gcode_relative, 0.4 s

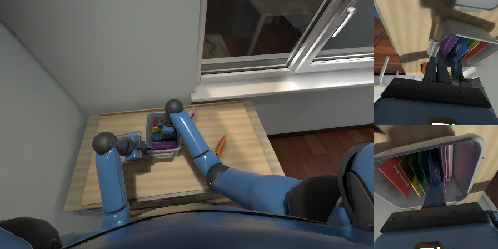R 507 59 143, 1 31 -95, -100 4 0, 1. L 402 123 201, 20 -46 -86, 98 7 19, 9. Base. Camera 100 -9 854, 54 -7 -84, -13 -99 0

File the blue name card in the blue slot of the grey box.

T1 G91 G1 X0.1 Y1.1 Z-17.4 A0.0 B0.0 C0.0 S0.0
T2 G91 G1 X0.0 Y0.0 Z0.0 A0.0 B0.0 C0.0 S9.4
